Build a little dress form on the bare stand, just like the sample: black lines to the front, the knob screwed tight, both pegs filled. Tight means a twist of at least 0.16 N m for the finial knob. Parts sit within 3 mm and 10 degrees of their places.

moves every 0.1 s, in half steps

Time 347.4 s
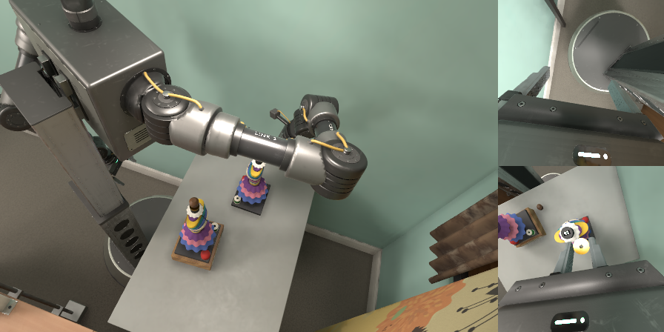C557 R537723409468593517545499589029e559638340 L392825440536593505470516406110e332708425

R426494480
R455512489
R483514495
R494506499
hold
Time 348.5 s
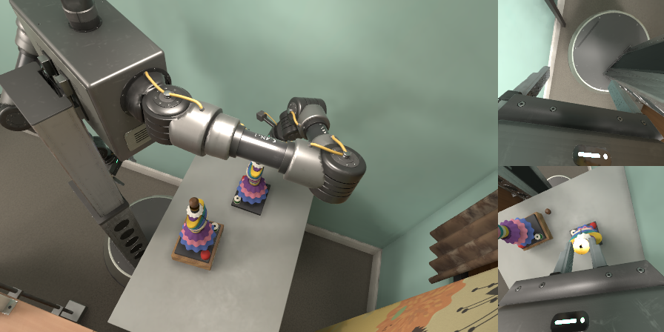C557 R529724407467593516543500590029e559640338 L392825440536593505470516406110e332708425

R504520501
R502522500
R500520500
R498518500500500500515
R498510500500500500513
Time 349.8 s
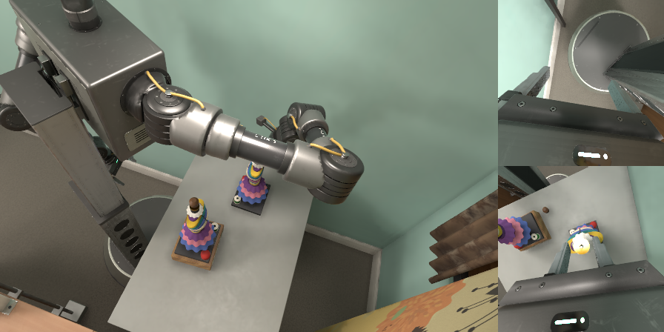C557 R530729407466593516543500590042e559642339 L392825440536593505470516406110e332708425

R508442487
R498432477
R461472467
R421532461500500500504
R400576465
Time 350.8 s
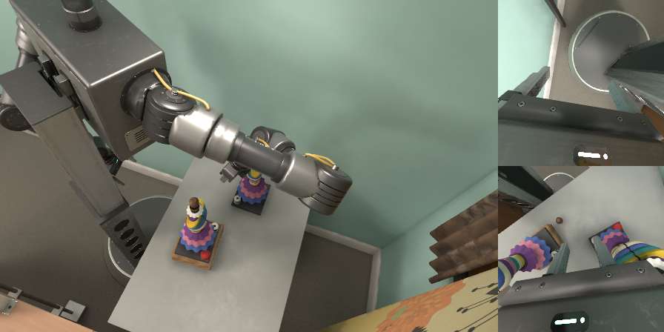C557 R501746395477596518563501578046e557657340 L392825440536593505470516406110e332708425

R421606477481572481500
R421608477479574482500
R422610479476574486500
R426608480477570490500
R434604483481556493500e427598608
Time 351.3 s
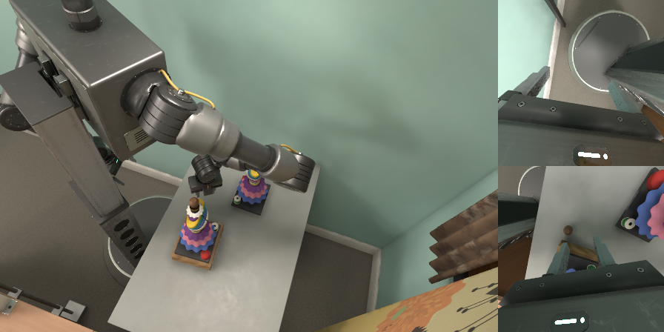C557 R482773390497600507596501527046e547688369 L392825440536593505470516406110e332708425

R444596483485540495500e435578552
R463572488492522499500e455548513
R481548493
R494522497
R498508500
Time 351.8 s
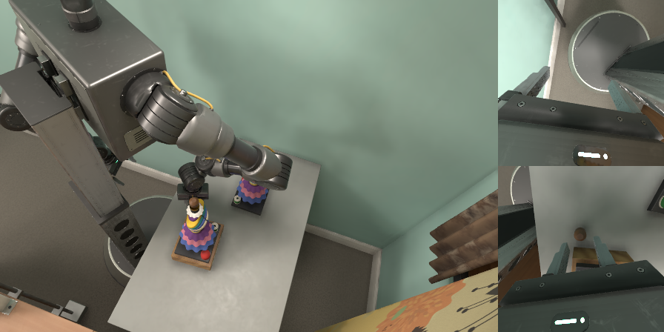C557 R473790387500600500600500508046e537700375 L392825440536593505470516406110e332708425

hold
hold
hold
hold
hold
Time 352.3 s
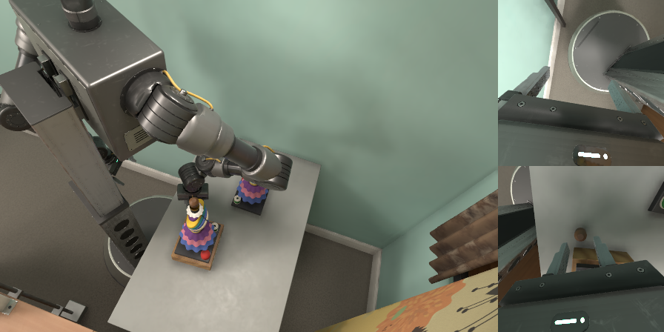C557 R473790387500600501600500508046e537700374 L392825440536593505470516406110e332708425

R500512500
R498524500498500500500e491512480
R498544500e483520471
R498556500
R500550502
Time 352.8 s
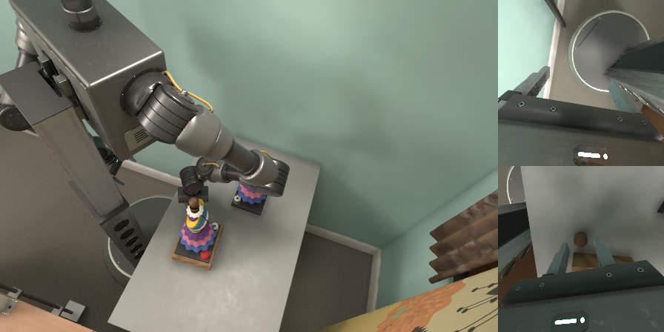C557 R473797387500600499600500508046e534703371 L392825440536593505470516406110e332708425

R500534502
R500518502e493506493
R500508500e494506485
hold
R500500500
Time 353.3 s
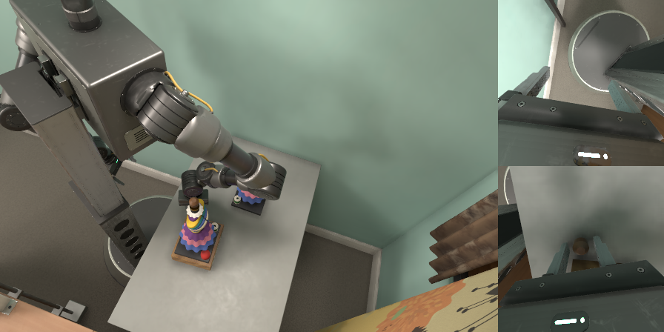C557 R473802387500600499600500508046e532705369 L392825440536593505470516406110e332708425

hold
R500500500500502500479
hold
hold
R500500500
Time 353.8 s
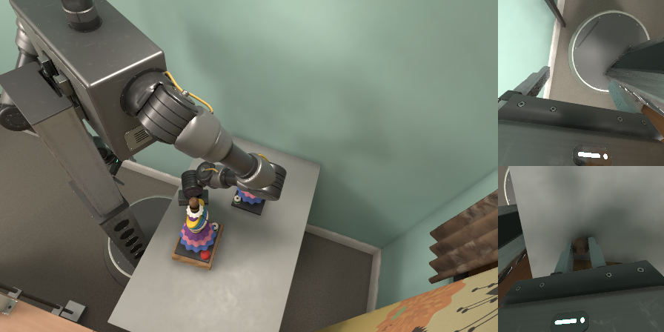C557 R473802387500600500600500507027e532705369 L392825440536593505470516406110e332708425

hold
hold
R500500500500498500497
hold
R500500500500500500500
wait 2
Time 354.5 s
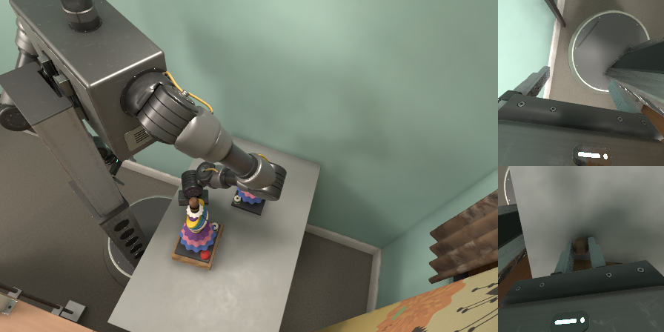C557 R473802387500600500600500508027e532705369 L392825440536593505470516406110e332708425

R500486500
R500468502
R501436504500502500500
R505412509500506500500
R511402520500520500500
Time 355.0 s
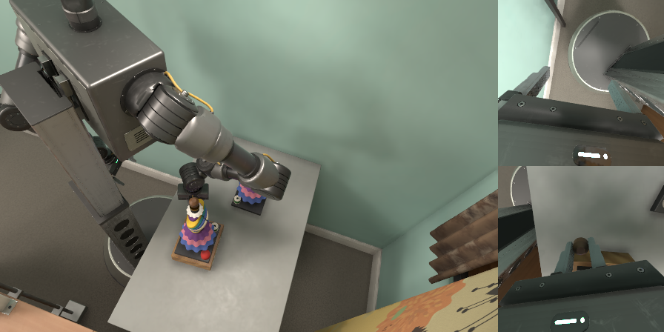C557 R473791388499600500600501506027e535702368 L392825440536593505470516406110e332708425

R517406531500534500500e509482579
R527410543498548498500e517460631
R538412553498556498500e528424659
R546420564496562497500e535394656
R551428571496564499500e538376628
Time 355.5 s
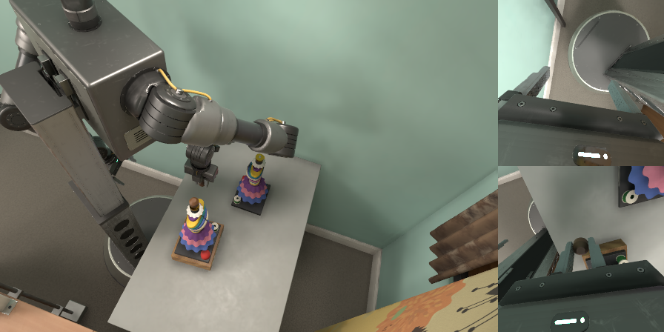C557 R480769399500600501594501467027e541689395 L392825440536593505470516406110e332708425

R554438578498566500500e533384582
R556446580498566500500e534400542
R557454586498566500500
R560460591498564500500
R560468593500554500500
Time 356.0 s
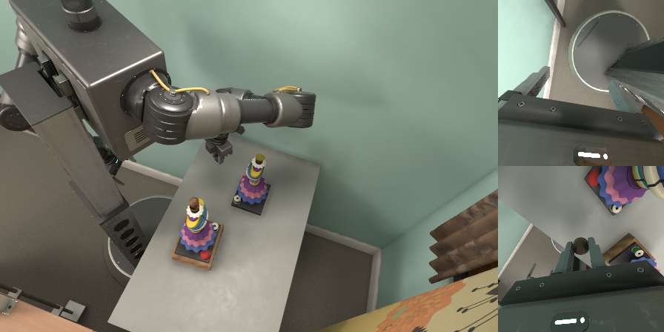C557 R495755422500600499558499418027e549665407 L392825440536593505470516406110e332708425

R560474593500538500500
R550484577500520500500
R536490555
R521496532
hold
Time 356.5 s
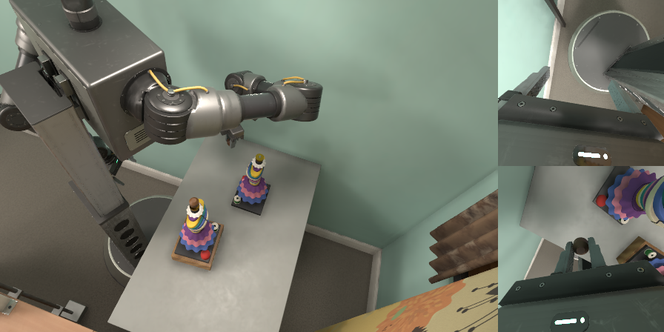C557 R505752436500600499547499412027e551657407 L392825440536593505470516406110e332708425

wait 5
R500500498
hold
hold
hold
B500500497
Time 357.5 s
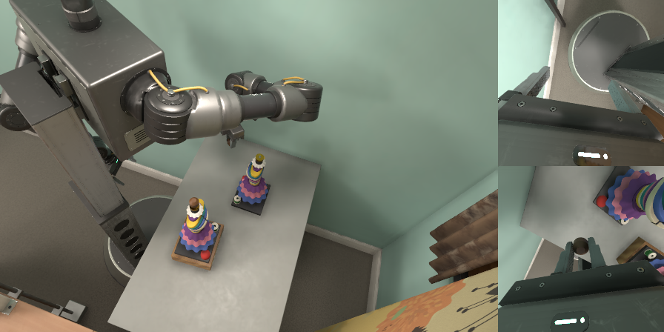C557 R505752436500600499547500412027e551657407 L392825440536593505470516406110e332708425

B500500486
B500500469
R500500498 B500500453
R502500496 B500500441
B500500433
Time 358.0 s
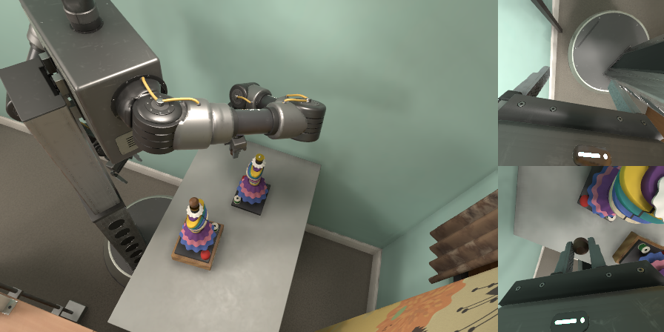C557 R509752422500600499534499406027e551657390 L398825442537593499457516411110e336708434

R500500498 L502500500 B500500427
R498500500500502500500 B500500427
B500500430
B500500438
B500500449
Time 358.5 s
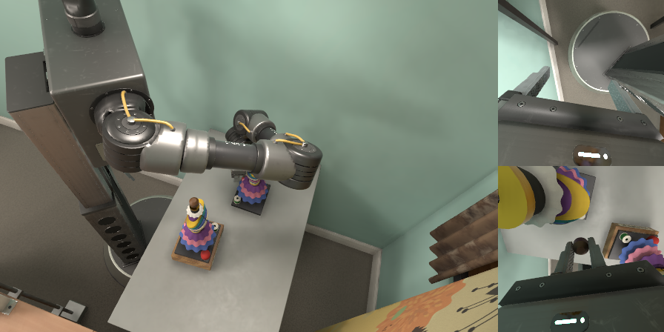C557 R511752399500600499511499401027e543657355 L407825444535593491438516423110e346708452

B500500464
L498500500 B500500480
hold
R501500504500498500500
hold
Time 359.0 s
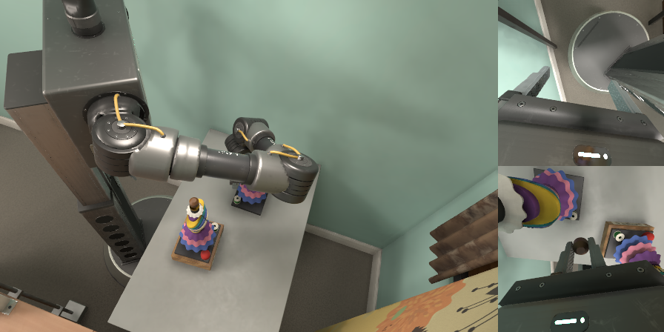C557 R510752393500600500504500400027e540657346 L410825445535593489433516428110e350708456

hold
hold
R500488500
R501474502500502500500
R506450505500508500500e510454505
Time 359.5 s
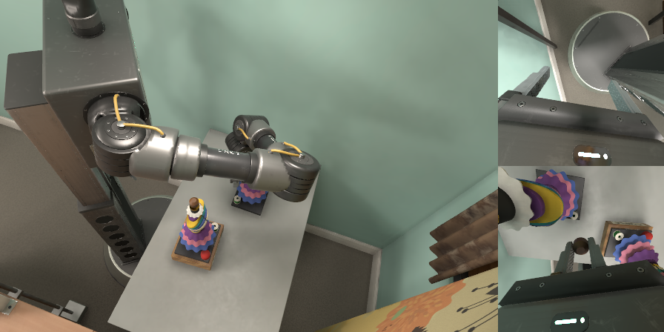C557 R511749393500600500504500400027e540656346 L410825444535593489433516428110e350708456

R510428507500516500500e514422513
R521406515500530500500e514400513
R532396524500542500500e510386514
R550400536500550500500e503386512
R562412543500550500500e496406516
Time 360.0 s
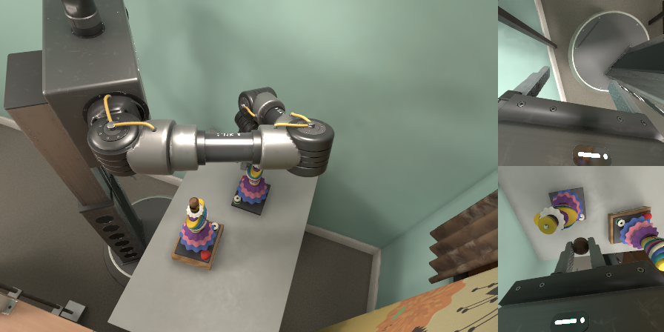C557 R519726398500600500473500404027e543632349 L410825444535593489433516428110e350708456

R567446545500540500500e497448511
R565476544500526500500e498480515
R547502532500514500500
R529512521
R511512509
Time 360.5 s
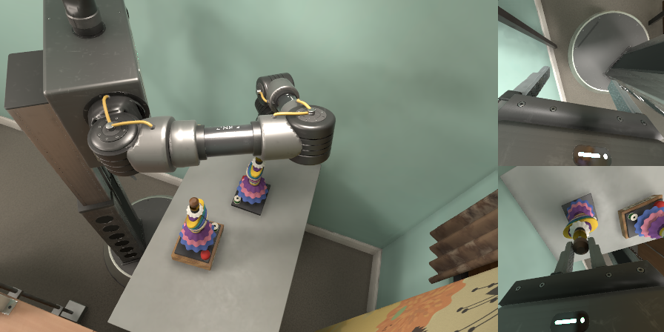C557 R531722407500600500457500410027e542626353 L410825445535593489433516428110e349708456

hold
R500500500
hold
hold
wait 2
R500502500
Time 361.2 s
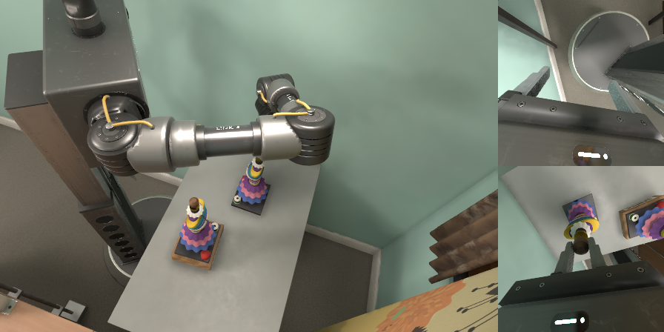C557 R531723407500600500457500410027e542627353 L410825445535593489433516428110e349708456

R499508498
R499510498498500501500
R500510500
R499508502
R498506501
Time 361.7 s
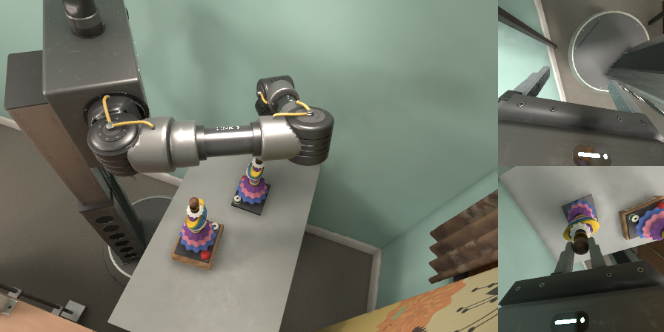C557 R531725407500600499457499410027e542628354 L410825444535593489433516428110e349708456

R500506500
R499506498
R499506498
R501500498
hold
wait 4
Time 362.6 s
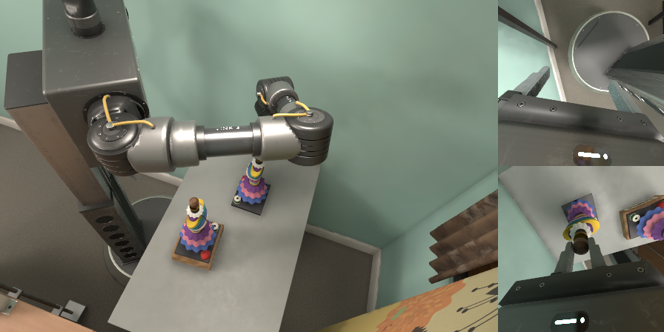C557 R530725407500600500457500410027e542629354 L410825445535593489433516428110e349708456

R501500498500540500490
R501500498500582500490
R501500498500606500490
R501500496500608500500e499508496
R501500496500608500500e499488502
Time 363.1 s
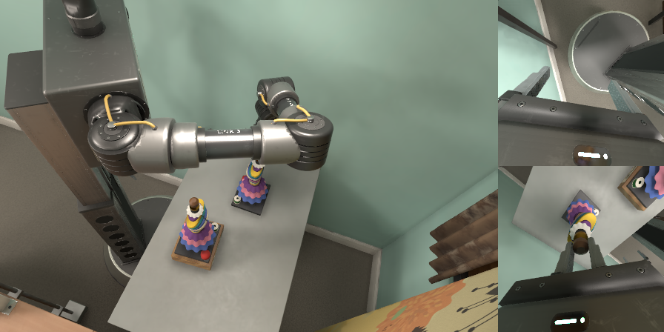C557 R531725407500600500417500444027e542632353 L410825445535593489433516428110e349709456

R501500496500608500500
R501500496500608500500
R499500496500608500500e502510493
R499500496500608500500e499492502
R499500496500602500500e498486507
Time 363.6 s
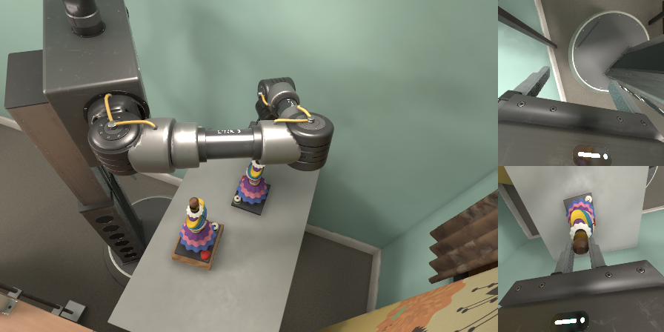C557 R531725407500600500409500540027e542631353 L410825445535593489433516428110e350708456

R499500496500568500500
hold
R499500496498506501500
hold
hold
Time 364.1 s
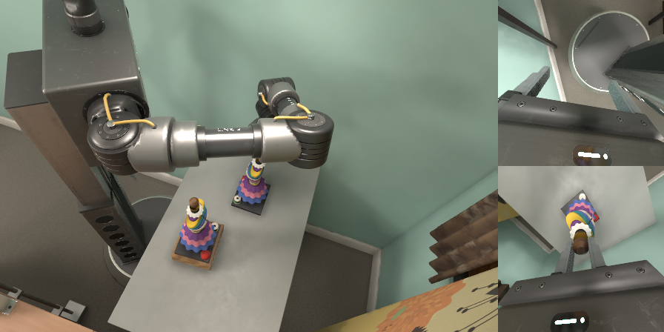C557 R531726407500600500425500566027e542630353 L410825445535593489433516428110e350708456

R499500496500498500515
R499500496500498500513
hold
hold
hold
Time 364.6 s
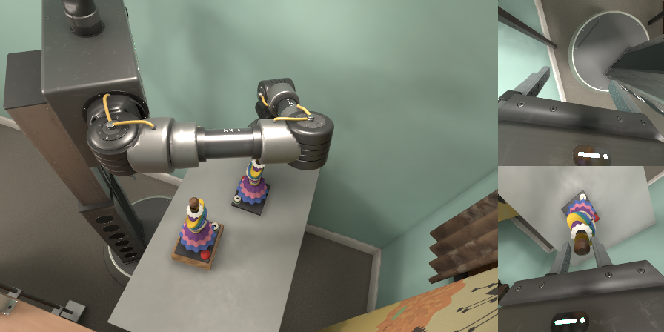C557 R531726406500600500425500566040e542630353 L410825444535593489433516428110e350708456

R500500500500472500500
R500500500500426500500
R500500500500390500500
R498500501500378500500e498478509
R498498501500376500500
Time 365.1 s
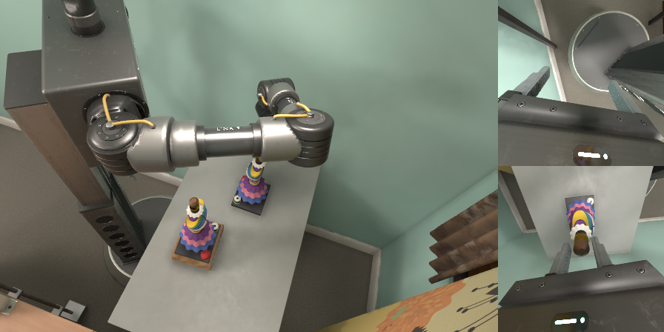C557 R531726406500600500400500509040e542628354 L410825444535593489433516428110e350708456

R500498500500376500500
R500498500500376500500e498480507
R500500500500378500500
R500500500500378500500
R501500502502376499500e496480509
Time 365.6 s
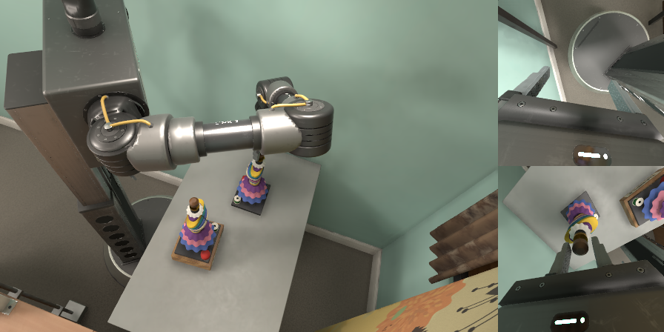C557 R531726406500600500435500424040e542624356 L410825444535593489433516428110e349708456

R500500500502378499500
R500500500500376500500
R500500500500378500500e495480512
R500500500500378500500
R500498500502376499500
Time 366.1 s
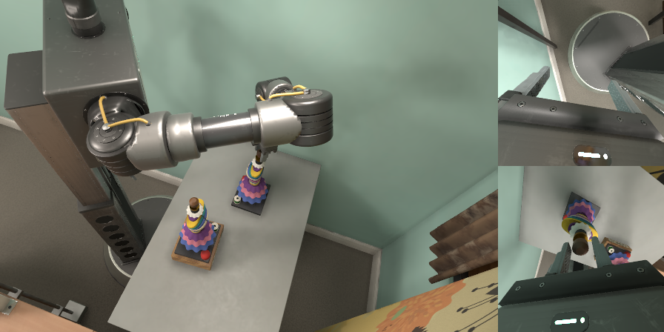C557 R531726406500600500534500406040e540619359 L410825444535593489433516428110e349709456

R500498500502376499500
R499500498500378500500e500500500
R500500500500378500500
R500500500500376500500
R502500499500376500500e501502498
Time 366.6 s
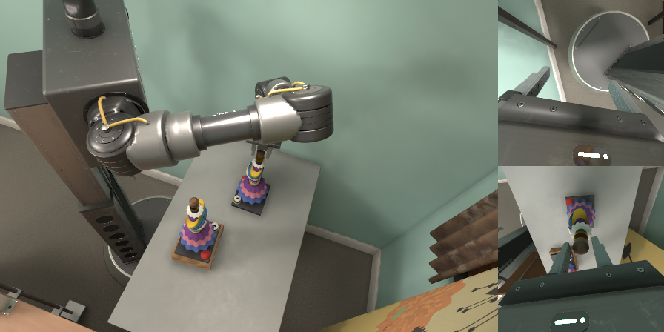C557 R531726406500600500600500494040e540617360 L410825444535593489433516428110e349708456

R500500500500376500500
R500500500500378500479
R500500500500406500500
R500500500500452500500
R500500500500486500500
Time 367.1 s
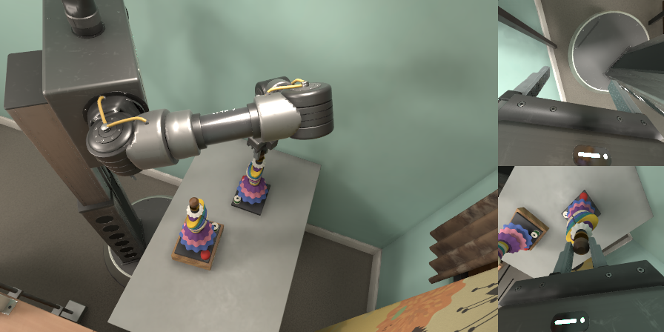C557 R531726407500600500571500570027e540616360 L410825444535593489433516428110e350708456

hold
hold
hold
R498500499500530500490
R498500499500576500500
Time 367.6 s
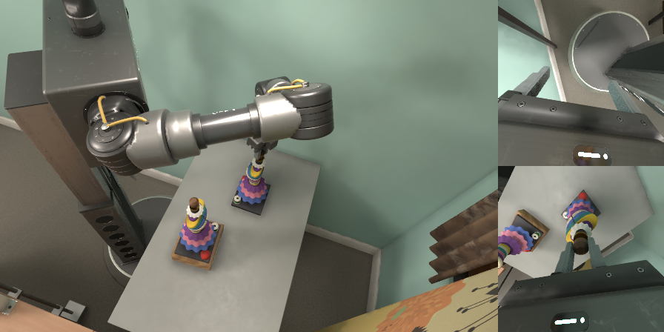C557 R531726407500600500574500567026e540616360 L410825445535593489433516428110e350708456

R498500499500610500500
R498500501500624500500e505518488
R500500500500626500500
R500500500500622500500
R500500500500622500500e504516491
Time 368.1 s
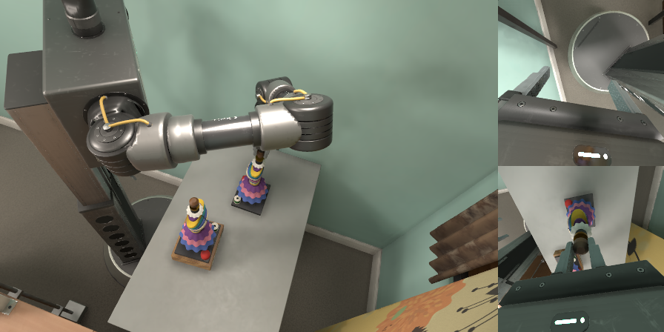C557 R531726407500600500593500464026e541621357 L410825444535593489433516428110e349708456

R500500500500624500500
R500500500500626500500
R500500500500624500500
R502500499500624500500e502516493
R501500498500622500500
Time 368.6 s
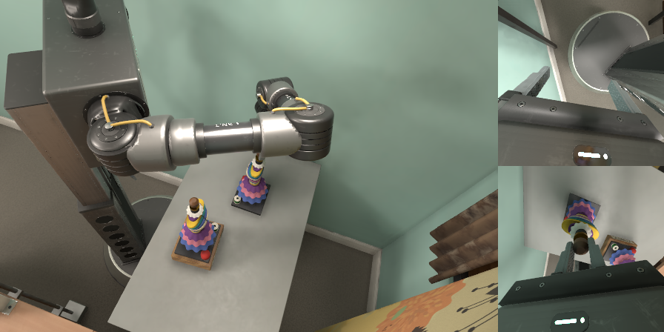C557 R530726407500600500524500403026e542626355 L410825445535593489433516428110e349708456

R501500498500624500500
R501500498500624500500
R501500498500626500500e501512496
R501500498500624500500
R501500498500624500500
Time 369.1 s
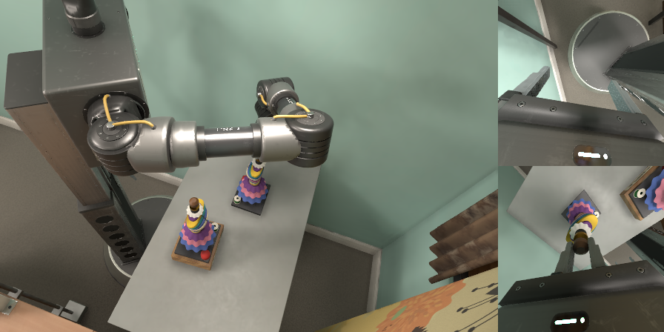C557 R531726407500600500427500432026e542630354 L410825445535593489433516428110e350708456

R501500498500622500500
R501500496500622500500e499494502
R499500496500624500500
R499500496498624501500e502496499
R499500496499624502500
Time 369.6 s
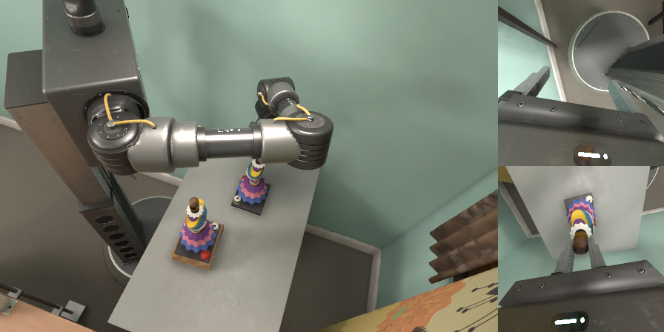C557 R531726407500600500408500540026e542631353 L410825445535593489433516428110e350708456

R499500496500594500500
R499500496500550500500
hold
hold
hold
R499500496500500500514
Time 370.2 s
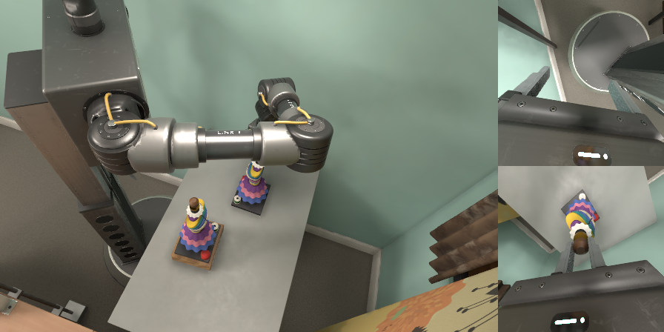C557 R531726407500600500426500567026e543633352 L410825445535593489433516428110e350708456

R499500496500500500513
hold
hold
R499500502500494500500
R499500502500456500500
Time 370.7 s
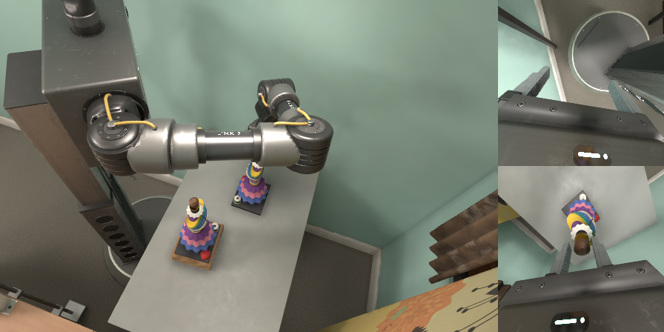C557 R531726406500600500425500567039e542633352 L410825444535593489433516428110e350708456

R500500500500412500500e499484504
R500500500500384500500
R499500498500376500500
R498498501500376500500e498478509
R500500500500376500500
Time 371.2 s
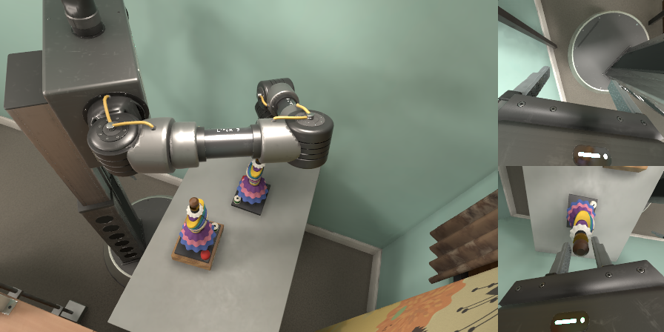C557 R531726406500600500402500482039e542629353 L410825444535593489433516428110e349708456

R501500502500376500500
R500500500500378500500
R500498500500376500500e498480507
R500500500500376500500
R500500500500376500500
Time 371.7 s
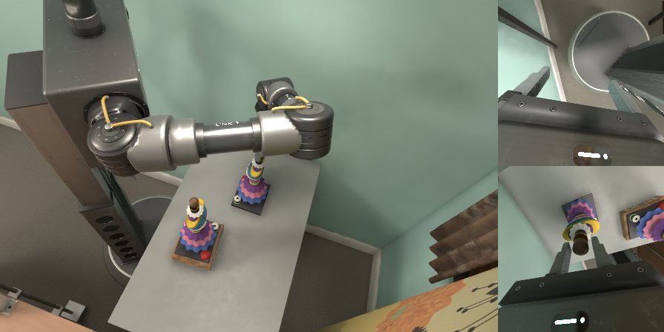C557 R531726407500600500458500409039e542625356 L410825444535593489433516428110e349709456

R500500500502378499500e496478509
R500500500500376500500
R500500500500376500500
R500498500500378500500
R499498498502376499500
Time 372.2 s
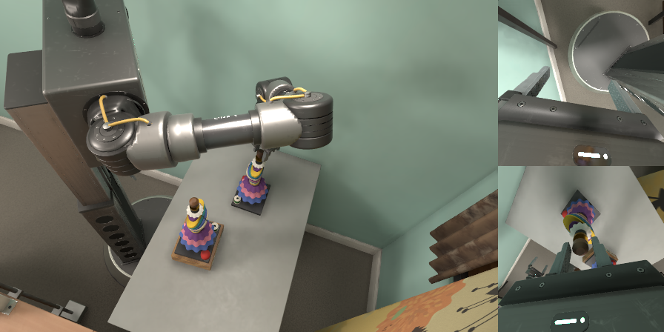C557 R531726406500600500566500425039e541620358 L410825445535593489433516428110e350708456

R500500500502376499500e495478510
R500500500500374500500
R501500502500376500500e500498500
R501498502500376500500
R500500500500378500500
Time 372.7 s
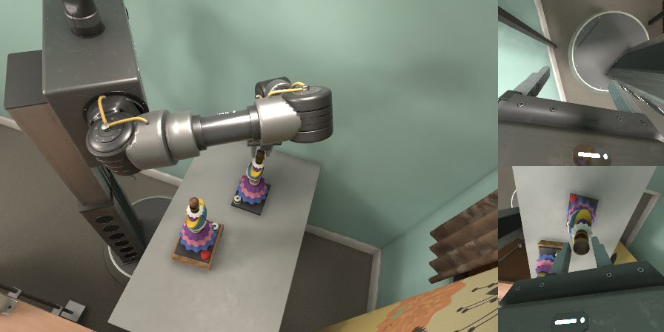C557 R531726407500600500598500521039e540618359 L410825445535593489433516428110e349708456

R499500498500382500480e500502500
R500500500500418500500
R500500500500464500500
R500500500500492500500
R499500498500504500500
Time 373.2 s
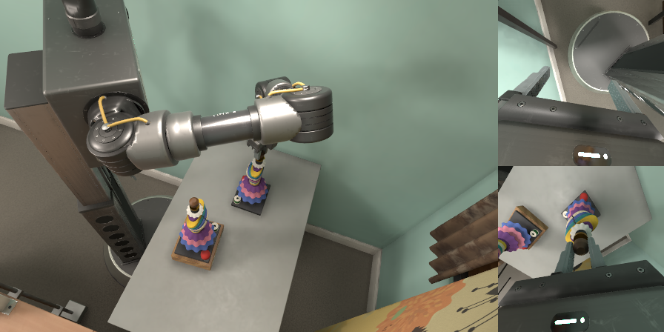C557 R531726407500600500570500571026e540618359 L410825445535593489433516428110e349708456

R499500498500542500500
R499500498500588500500
R499500498500618500490
R499500498500624500500
R499500498500624500500
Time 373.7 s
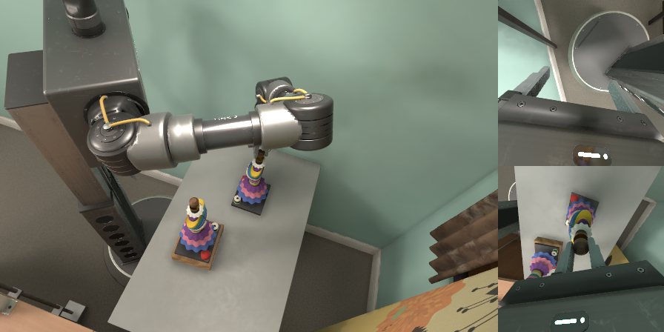C557 R531726407500600500598500520026e541622357 L410825445535593489433516428110e349708456

R499500498500624500500
R499500498500624500500e502516493
R499500498500624500500
R499500498500624500500
R499500498500624500500
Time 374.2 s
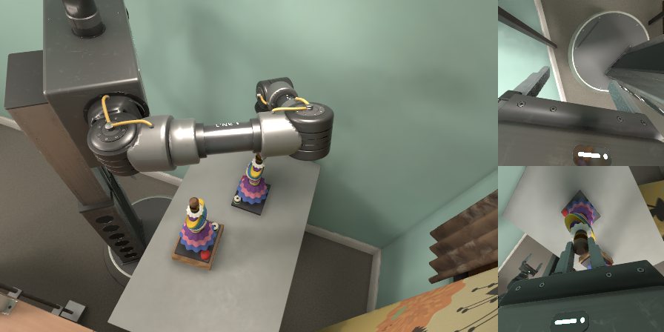C557 R531726407500600500565500424026e542627355 L410825445535593489433516428110e349709456

R499500498500624500500e502516493
R499500498500624500500
R499500498500624500500
R499500498500626500500e501514496
R499500498500624500500
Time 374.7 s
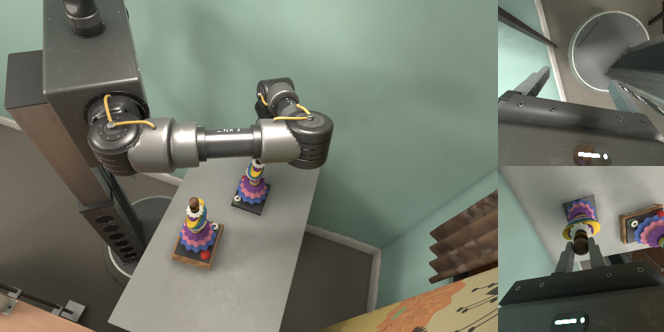C557 R531726407500600500466500406026e542631353 L410825445535593489433516428110e350708456

R499500498500624500500e500498500
R499500498500624500500e500496500
R499500498500624500500
R499500498500624500500e501510496
R499500498500626500500e500498500
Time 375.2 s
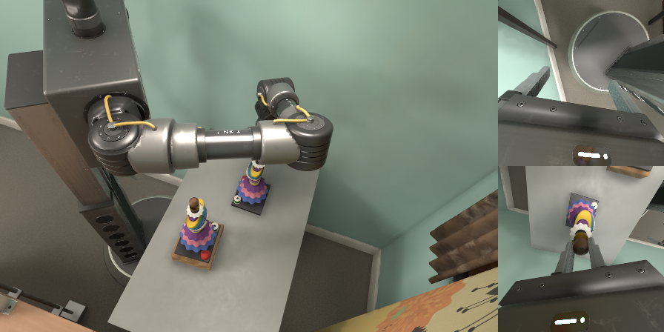C557 R531726407500600500400500495026e542632353 L410825445535593489433516428110e349709456

R499500498500624500500e499490504
R499502498500618500500
R499500498500582500500
hold
R499500498500508500500
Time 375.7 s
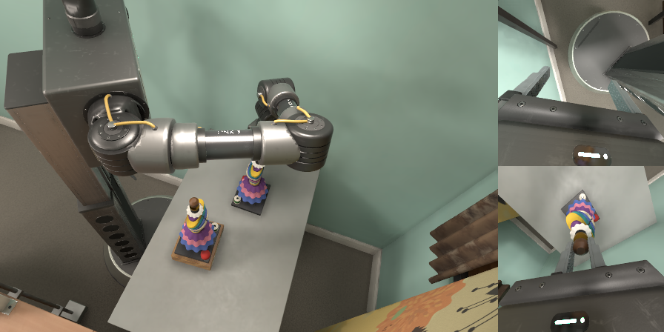C557 R531726407500600500425500567026e542632353 L410825445535593489433516428110e350708456

hold
hold
R499500498500500500514
R499500498500500500513
hold
